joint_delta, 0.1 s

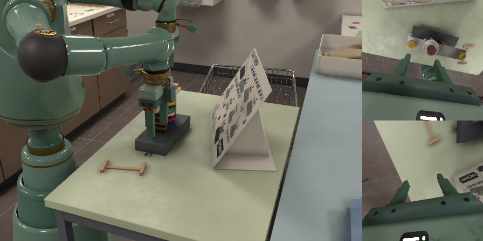R joints 70 84 -77 125 -129 99 45, 336 -383 202, 0 0 -100, 55 83 0, 72. L joints 85 6 -82 88 120 -118 -93, 430 -31 242, 0 0 -100, -55 -83 0, 60. Torso joints 411. Base. Camera 189 -1278 662, 20 87 -44, 97 -23 0

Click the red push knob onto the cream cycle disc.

L504578506561518493488500 B500500500
